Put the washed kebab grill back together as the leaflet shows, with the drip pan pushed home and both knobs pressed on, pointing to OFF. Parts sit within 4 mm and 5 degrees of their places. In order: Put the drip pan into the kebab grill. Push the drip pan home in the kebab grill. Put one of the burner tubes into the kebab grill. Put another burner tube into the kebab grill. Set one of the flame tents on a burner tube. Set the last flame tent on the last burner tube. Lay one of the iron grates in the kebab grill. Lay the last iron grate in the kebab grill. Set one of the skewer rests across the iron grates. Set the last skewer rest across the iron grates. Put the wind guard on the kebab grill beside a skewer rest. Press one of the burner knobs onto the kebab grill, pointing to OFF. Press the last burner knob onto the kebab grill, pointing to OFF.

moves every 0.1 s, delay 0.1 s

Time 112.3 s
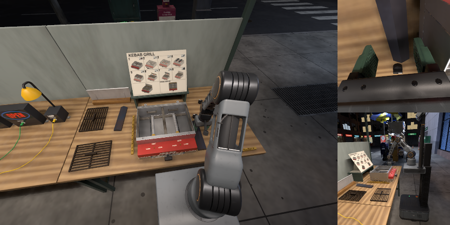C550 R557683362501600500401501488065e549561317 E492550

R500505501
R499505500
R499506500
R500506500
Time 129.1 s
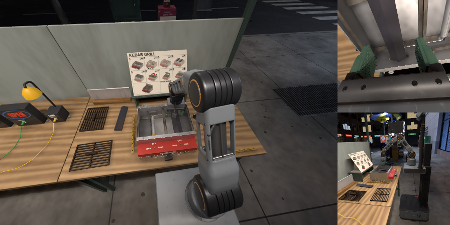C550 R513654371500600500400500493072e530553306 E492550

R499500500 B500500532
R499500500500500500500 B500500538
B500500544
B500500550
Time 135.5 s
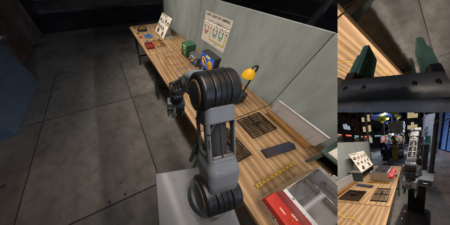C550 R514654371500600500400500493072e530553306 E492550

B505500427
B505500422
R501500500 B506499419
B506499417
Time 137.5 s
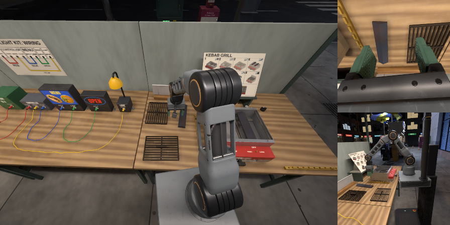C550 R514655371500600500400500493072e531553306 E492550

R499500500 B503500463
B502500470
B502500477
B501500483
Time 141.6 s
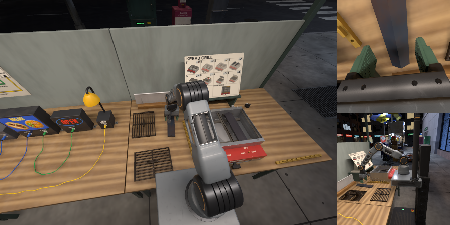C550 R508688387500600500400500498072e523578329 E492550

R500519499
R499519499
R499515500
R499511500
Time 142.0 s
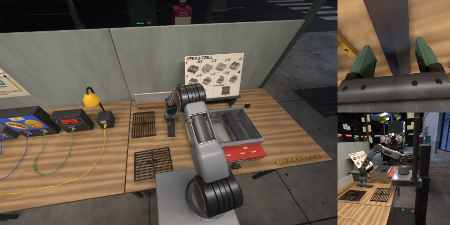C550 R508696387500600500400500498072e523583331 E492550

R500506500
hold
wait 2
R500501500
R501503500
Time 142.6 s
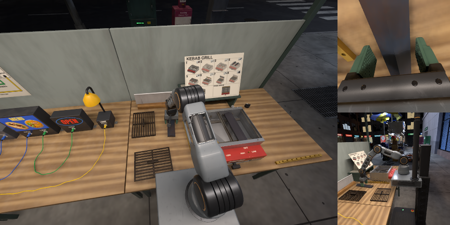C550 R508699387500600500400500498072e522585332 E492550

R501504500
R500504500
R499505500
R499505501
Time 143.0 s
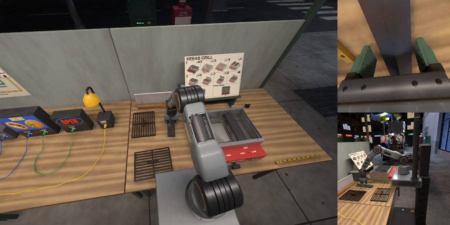C550 R508700387500600500400500498072e522586333 E492550

R500505500
R501505500
R500505500
R500504500
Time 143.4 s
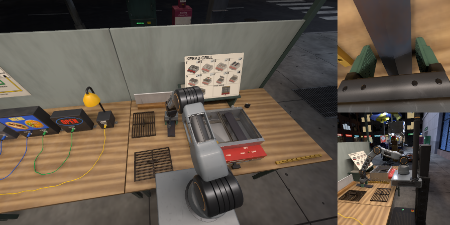C550 R508703387500600500400500498072e522588333 E492550

hold
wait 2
R500500500500500500460
R500500500500500500460
R500500500500500500460
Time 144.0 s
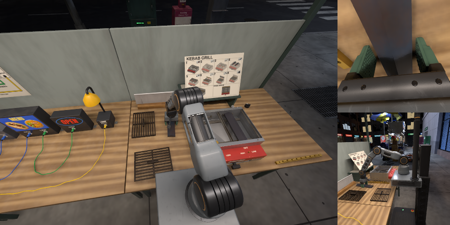C550 R508704387500600500400500498072e522589334 E492550

R500500500500500500460
R500500500500500500460
R500500500500500500490
R500500500500500500490
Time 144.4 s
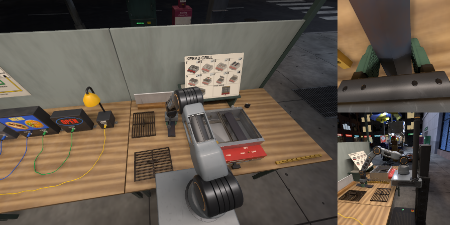C550 R508704387500600501400500498056e522589334 E492550

R500500500500500500490
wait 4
R501496499
R501491499
R500481498
R499472496
R501465492
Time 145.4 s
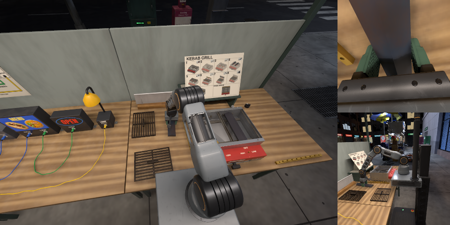C550 R508700386500600500400500498056e522586332 E492550

R505463487
R507465482499499500500
R507467480499498500500
R507467479499498500500
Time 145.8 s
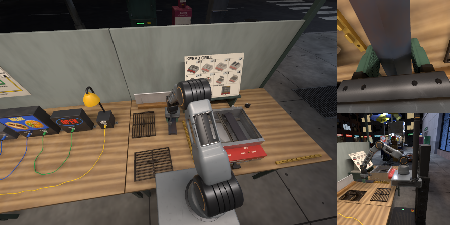C550 R510685381500600501400500497056e524573325 E492550

R508467479
R509467479500499500500
R510467479500498500500
R518472480499498500500
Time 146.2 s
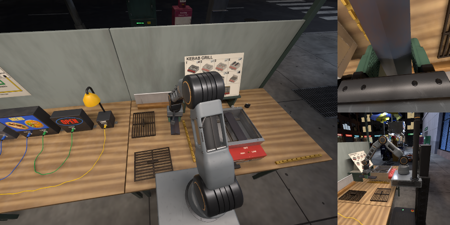C550 R513672372500600500400500495056e527560315 E492550

R527479483499498500500
R534488489
R538494493500499500500
R540498495500498500500
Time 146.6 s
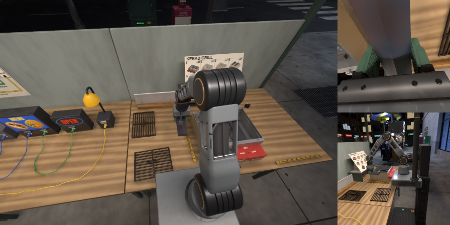C550 R523662365500600500400500492056e533552306 E492550

R540498495
R539498494500499499500
R539498494500499499500
R540499494
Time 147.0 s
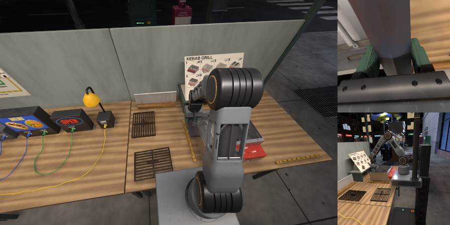C550 R540662363499600500400499490056e541551304 E492550

R541499495500499500500
R541498495500498500500
R540498496
R539499496500499499500
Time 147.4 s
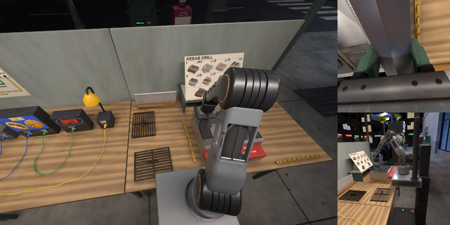C550 R558661360499600500401499488056e548550302 E492550

R537502495500499499500
R529510495500499499500
R519516497
R509515499
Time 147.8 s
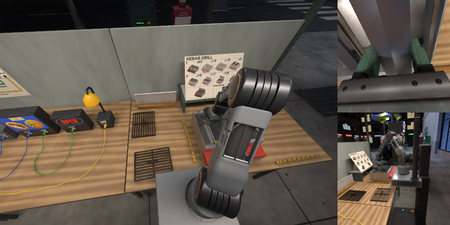C550 R573663358500600500401500487056e554552303 E492550

R503511500
hold
hold
R500499500
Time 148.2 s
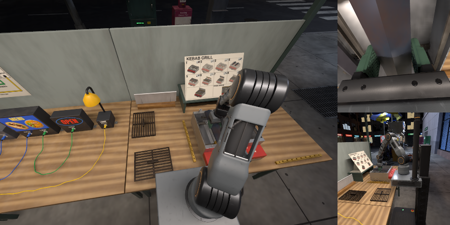C550 R575668358500600500401500487056e556554306 E492550

hold
hold
R500501501
R500503502500499500500
R500504502
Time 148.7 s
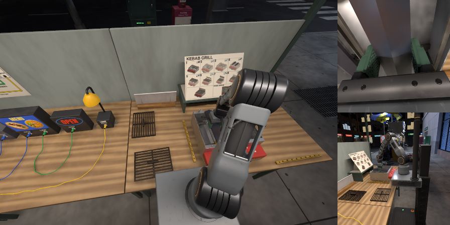C550 R575668358500600500401500487056e556554306 E492550

R500504501
R500505500
R500499499
hold
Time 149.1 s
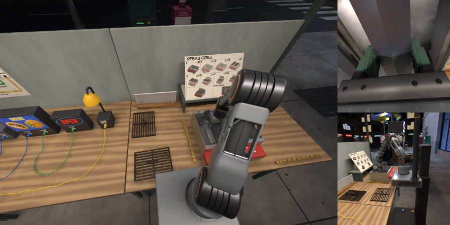C550 R575670359500600502401500486056e557555307 E492550

hold
hold
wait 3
R500500499
R500501498
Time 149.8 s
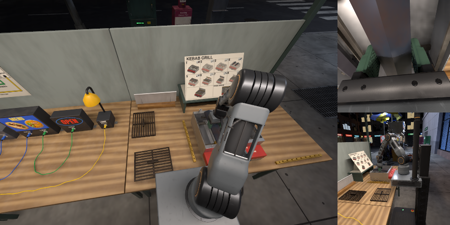C550 R575670359500600500401500486056e556555307 E492550

R500502498
R500503499
R500503500
R500503500
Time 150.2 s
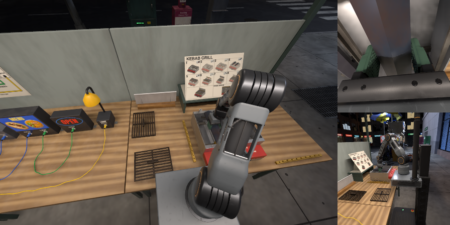C550 R575671358500600500401500486056e557555307 E492550

R500503501
R500504500
R500505500
R500504500
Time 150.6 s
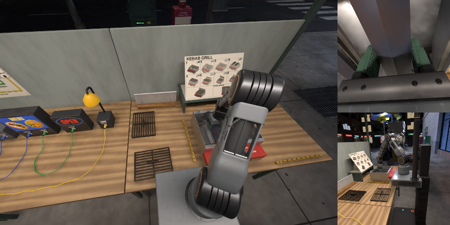C550 R575673358500600500401500486056e557556309 E492550

R500504500
R500503500
R500503500
R500504500
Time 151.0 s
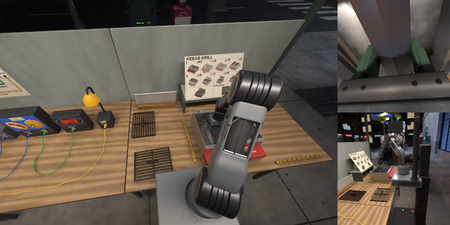C550 R575675358500600500401500486056e557557310 E492550

R500504500
R500504499
R500504499
R500504500
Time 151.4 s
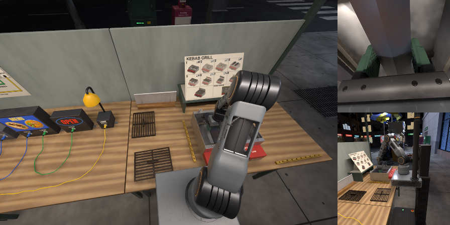C550 R575677358500600500401500486056e558558311 E492550

R501503501
R501503501
R500504500
R499504500
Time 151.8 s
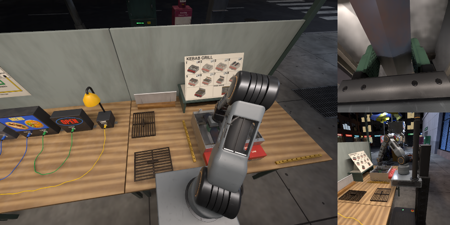C550 R575679358500600500401500486056e558559312 E492550

R499504499
R500504499
R500504500
R500504501
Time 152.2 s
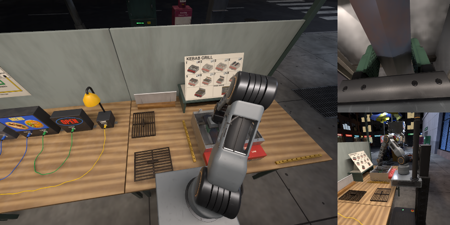C550 R575681358500600500401500486056e559560313 E492550

R499504500
R500499500
hold
hold
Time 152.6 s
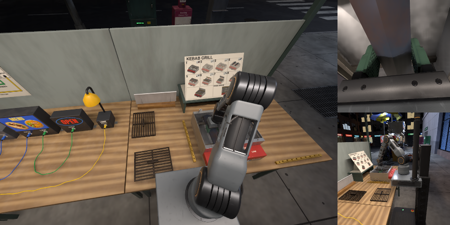C550 R575681358500600500401500486056e559561314 E492550

hold
hold
hold
R500500500500499500514
R500500500500499500512
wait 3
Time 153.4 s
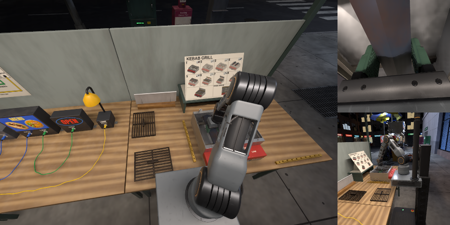C550 R575681358500600500401500485057e559561314 E492550

hold
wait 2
R500496499
R500490499
R500480500
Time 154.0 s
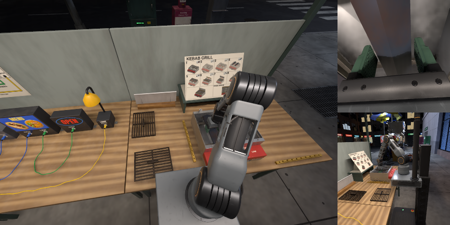C550 R575681358500600500401500485068e559561313 E492550

R499471501
R494465502
R486466503
R475477506
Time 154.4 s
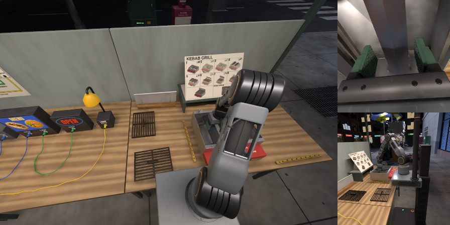C550 R574669358500600500401500485068e556555307 E492550

R465490509
R459499511
R457502511500501501500
R458502509
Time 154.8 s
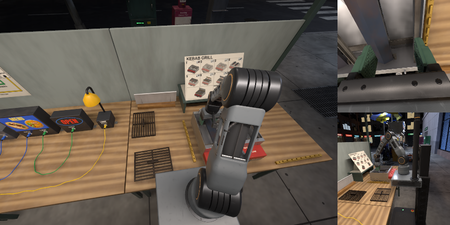C550 R561663362501600500401501485068e549552305 E492550

R457500509500500500503
R457500509500500500500
R456500510500500501493
R456499510
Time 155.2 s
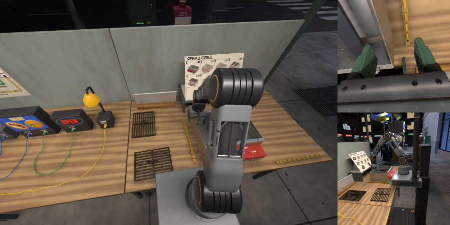C550 R542664366501600500401501486068e541553307 E492550

R457499510500500500485
R456499510
R456500511500500501480
R456500511
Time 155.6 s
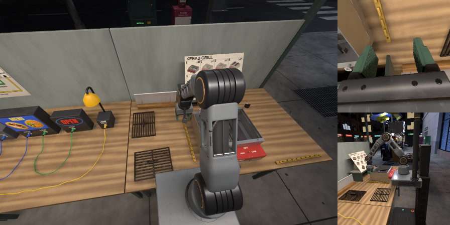C550 R523663370501600500401501486060e533555309 E492550

R457499510501501501492
R457499510
R457500510500500500495
R457503510
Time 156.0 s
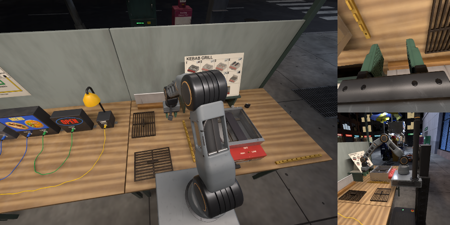C550 R505663374500600501401500487043e525559312 E492550

R457506510
R458510510
R459513510
R460515510
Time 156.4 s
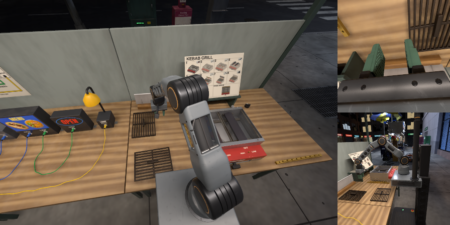C550 R486665379500600500401500487038e515566316 E492550

R461515510500500501503
R461514510
R461514510
R463519509501501500495
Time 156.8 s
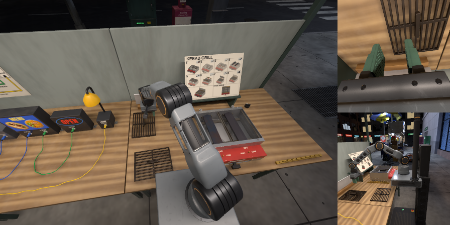C550 R469672383500600500401500487041e506577321 E492550

R468525508
R480530505
R492531502500499501505
R499524501
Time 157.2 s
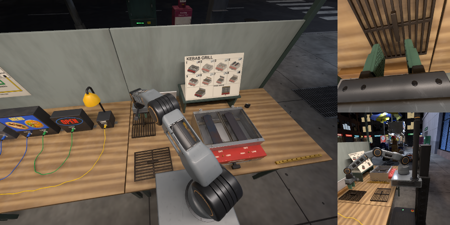C550 R456680386500600500401501488038e498592324 E492550

R500515501
R500507500
hold
hold
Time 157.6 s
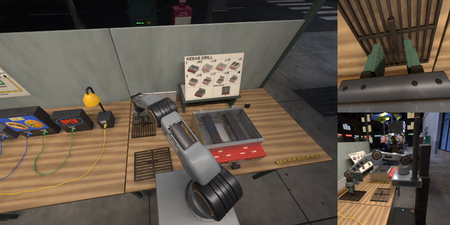C550 R455689386500600500401500487036e497598325 E492550

hold
hold
R500503500
R500506500
R500510500500501500500
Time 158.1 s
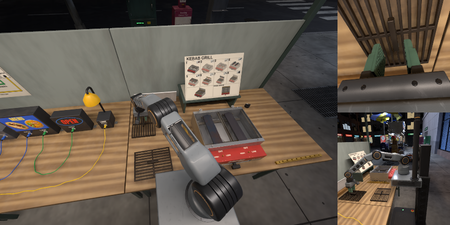C550 R455690386500600500401500487036e497598326 E492550

R500512499
R500514499
R500514500
R500514500
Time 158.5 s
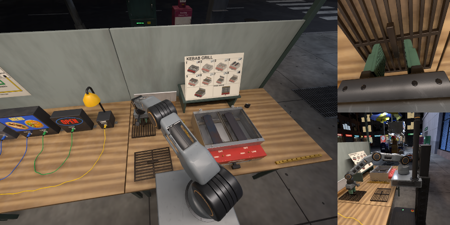C550 R455695386500600500401500488036e497601326 E492550

R500513501
R500511501
R500508500500501500500
hold
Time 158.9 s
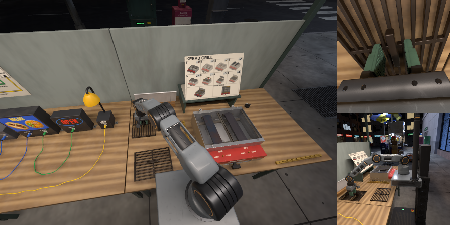C550 R455700386500600500401500488036e496606327 E492550

R500501500
hold
hold
R500500500500500500464
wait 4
